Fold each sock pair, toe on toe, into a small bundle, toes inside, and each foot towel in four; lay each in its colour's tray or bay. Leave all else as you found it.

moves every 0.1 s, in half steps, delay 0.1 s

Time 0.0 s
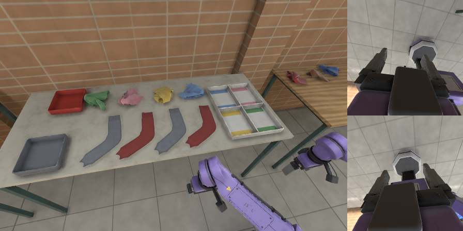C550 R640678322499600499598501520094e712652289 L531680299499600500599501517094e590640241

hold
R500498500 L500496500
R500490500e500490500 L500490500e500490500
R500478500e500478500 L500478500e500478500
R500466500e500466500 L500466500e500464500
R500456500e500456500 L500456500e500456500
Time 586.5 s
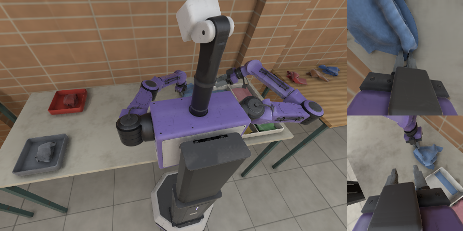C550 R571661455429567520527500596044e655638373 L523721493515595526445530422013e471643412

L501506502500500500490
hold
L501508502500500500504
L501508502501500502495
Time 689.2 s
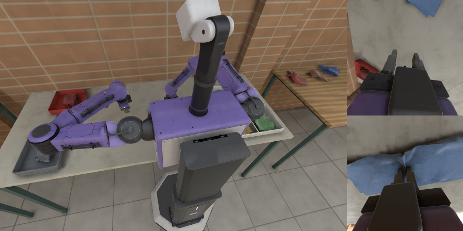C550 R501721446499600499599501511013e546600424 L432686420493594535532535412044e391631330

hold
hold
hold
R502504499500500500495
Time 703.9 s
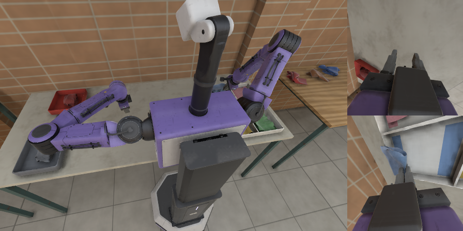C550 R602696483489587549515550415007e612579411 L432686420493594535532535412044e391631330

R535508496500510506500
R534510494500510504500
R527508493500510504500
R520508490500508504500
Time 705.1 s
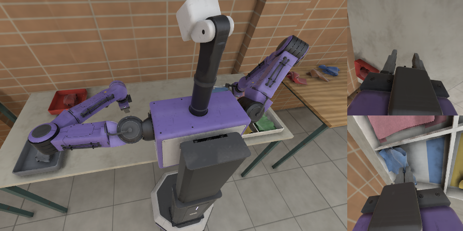C550 R610705475489585552505553415006e621583409 L432686420493594535532535412044e391631330

R500530474504496498500e505514511
R498528473506494498500e499512513
R496528474505494496500e498512516
R494528474505494496500e500516515
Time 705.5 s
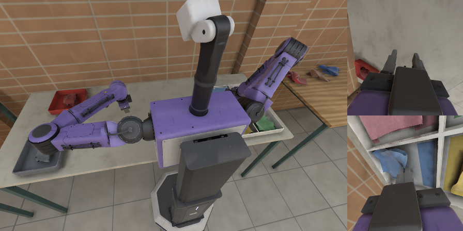C550 R610711470488583554508555417003e622587411 L432686420493594535532535412044e391631330

R494528474505494496500e501518517
R492528475505492496500e499518518
R493524479505492496500e500516515
R495520483506492498500e501514513
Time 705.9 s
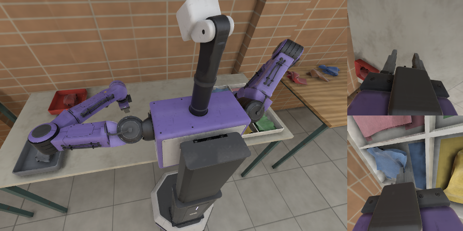C550 R609715466488582556512557419003e622589414 L432686420493594535532535412044e391631330

Re500510506
R498504494502498499500
hold
R499500498
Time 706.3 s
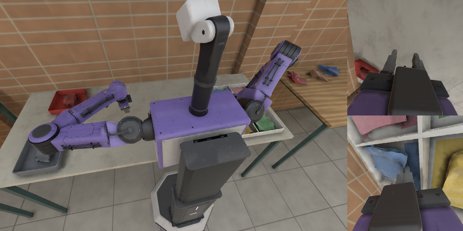C550 R609717465487581557515559420003e622591415 L432686420493594535532535412044e391632330

hold
hold
R500502496
R500502494
R501502491
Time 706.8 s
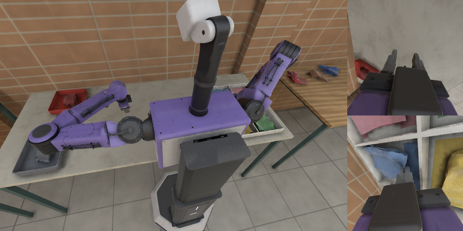C550 R608717464487581557515558420003e622591415 L432686420493594535532535412044e391632330

R501502491500500500507
hold
hold
hold
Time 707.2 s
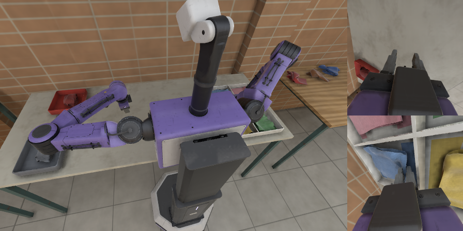C550 R609717463487581557515558420010e622591415 L432686420493594535532535412044e391632330

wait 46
R500500500500500500507
hold
hold
hold
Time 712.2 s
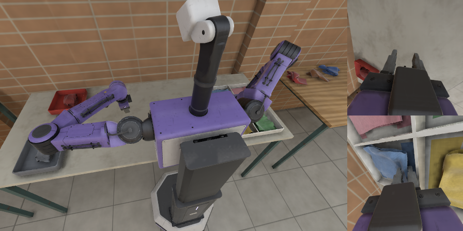C550 R609717463487581557515558420017e622591415 L432686420493594535532535412044e391632330

R499498498
R501494493
R503490486
R502482480
R502474473
R504466472
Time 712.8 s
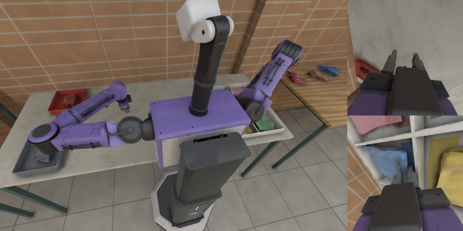C550 R609716461487581557515558420017e622589414 L432686420493594535532535412044e391632330

R504462479500500500505
R504458488495500498500
R504456498488500498500
R501450502484500498500
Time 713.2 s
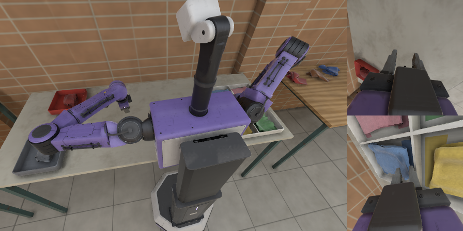C550 R609709457487582557515558420022e622583408 L432686420493594535532535412044e391632330

R500444500483500496500
R499440498483500496500
R497442499483500496500
R497460499488500498505
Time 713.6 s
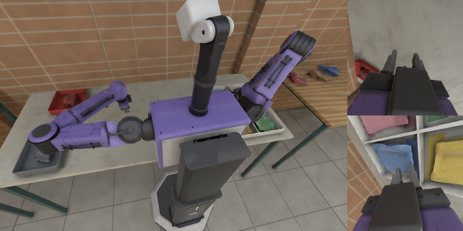C550 R610699457489587547517549414022e617573397 L432686420493594535532535412044e391632330

R498480501
Re492496501
hold
Re483494511
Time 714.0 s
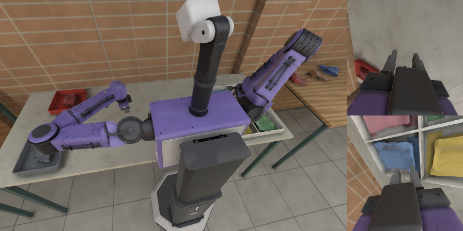C550 R609695457490589544517545412027e617572395 L432686420493594535532535412044e391632330

R500500500e477494514
R500500500500500500503e466492518
Re449490528
R500500500500500500494e423488540
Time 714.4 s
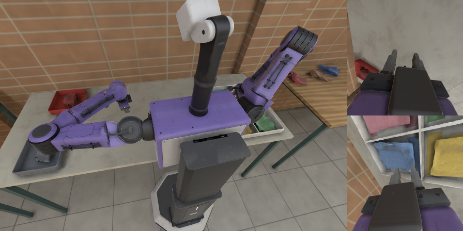C550 R609695457490589544517545412030e613570397 L432686420493594535532535412044e391631330

Re396490551
Re375500560
Re365514562
Re360528560
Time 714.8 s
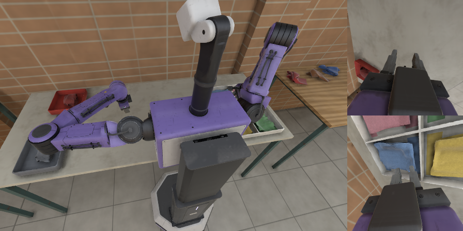C550 R609695457490589544517545412024e597569405 L432686420493594535532535412044e391631330

R500498500498500501503e366540553
R498484501496500500500e393526524
R497466503490500497503e423506493
R497458503486500497500
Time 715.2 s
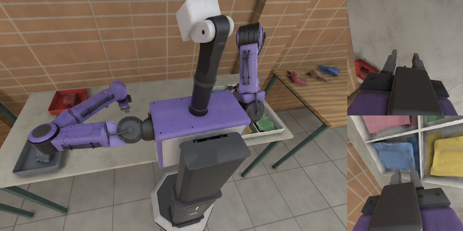C550 R609694457490590543517544412027e574574414 L432686420493594535532535412044e391631330

R499460503484500498500
R501474502488500498500
R501488502493500499500
hold
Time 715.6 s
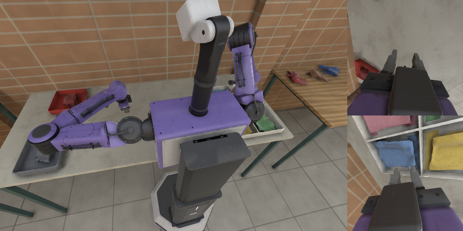C550 R609687458491593535518536409030e565573410 L432686420493594535532535412044e391631330

hold
hold
hold
R501498502
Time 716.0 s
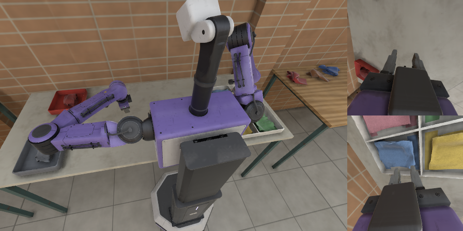C550 R609687458492594534518535408030e564573410 L432686420493594535532535412044e391631330

R502500506501496497500
R505500511504490494500
R505500517506484489500
R505498524509478485500
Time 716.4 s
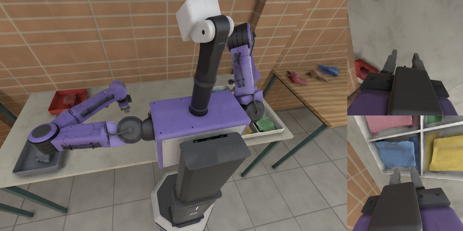C550 R609687459492593535522536409030e565573411 L432686420493594535532535412044e391631330

R508498531509472481500
R511498537510468477500
R511496543512462471500
R513496549512458467500e510500504
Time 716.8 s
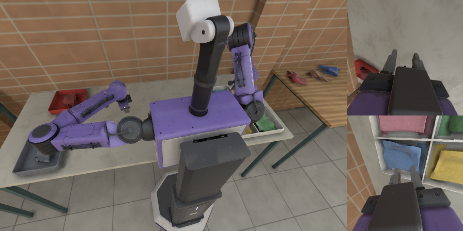C550 R611687465497592540541537417030e565574411 L432686420493594535532535412044e391631330

R515494552511454463500e513500505
R514494555511452459500e514502507
R515492557510448455500e510504509
R515492557506446452500e510504509
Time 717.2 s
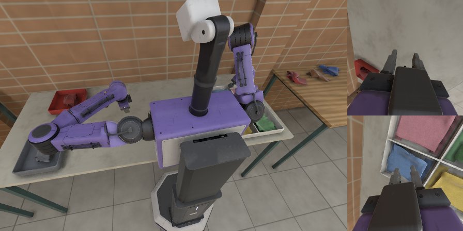C550 R613686475507588547574528438030e568574413 L432686420493594535532535412044e391631330

R515490557503446449500e510506509
R514492555499444446500e510506509
R512490551496444443500e509506511
R511492547491444441500e509506511
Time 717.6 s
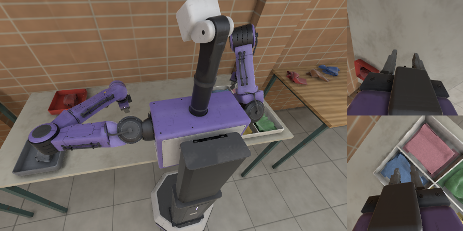C550 R615684484516584551593505463030e569575414 L432686420493594535532535412044e391632330

R509494544485444441500e509508511
R507496538478444442500e509510511
R504496535475444443500e509508511
R501498528470446448500e509508511
